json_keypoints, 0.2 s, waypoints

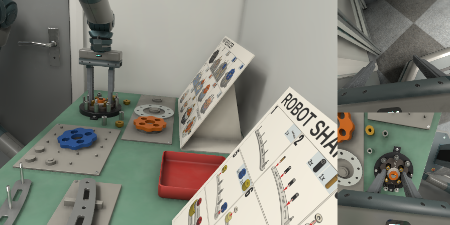R 480 101 889, 0 0 -100, -100 0 0, 52. L 287 192 298, 44 -10 -89, -20 -98 1, 128. Camera 728 -851 1218, -2 94 -35, 100 5 8
{"right": {"points": [479.6, 101.0, 1008.6, 515.5, 100.4, 888.6, 443.9, 100.6, 888.6]}, "left": {"points": [233.9, 203.5, 404.9, 272.1, 119.0, 298.7, 301.7, 264.0, 297.2]}}

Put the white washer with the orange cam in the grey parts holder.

{"right": {"points": [479.8, 101.8, 1008.9, 506.0, 101.3, 888.9, 453.3, 101.3, 888.9]}, "left": {"points": [233.7, 203.3, 404.9, 272.1, 119.0, 298.6, 301.6, 264.0, 297.2]}}
